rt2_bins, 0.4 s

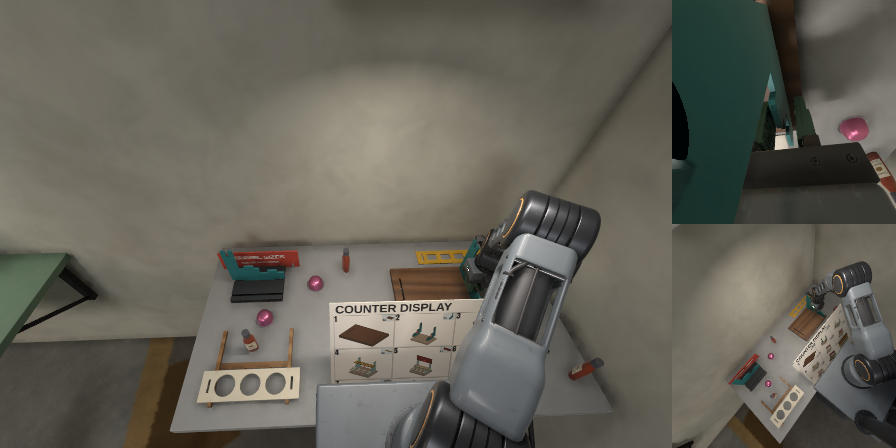R 473 -271 846, 0 0 -100, 0 -100 0, 26. Base. Camera 20 163 1620, 68 -2 -73, -3 -100 0

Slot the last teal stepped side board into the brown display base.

0 131 152 173 128 129 143 186 128 128 128
